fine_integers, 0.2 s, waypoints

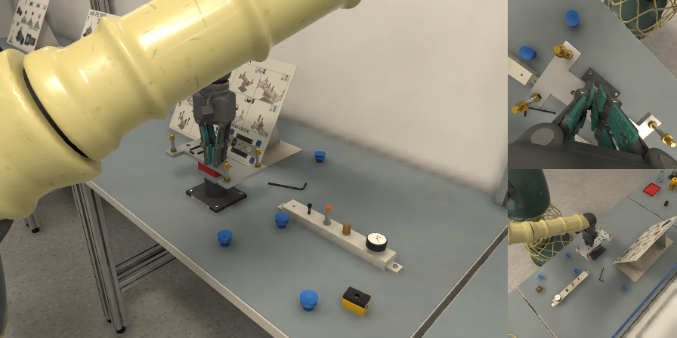R 650 -134 129, -7 -1 -100, -12 99 0, 8. Camera -61 -647 576, 76 44 -48, 50 -87 -1
64978,-13441,12857,1893,-30691,42,829

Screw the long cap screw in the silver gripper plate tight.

65109,-12665,12833,-4915,-30356,-189,0
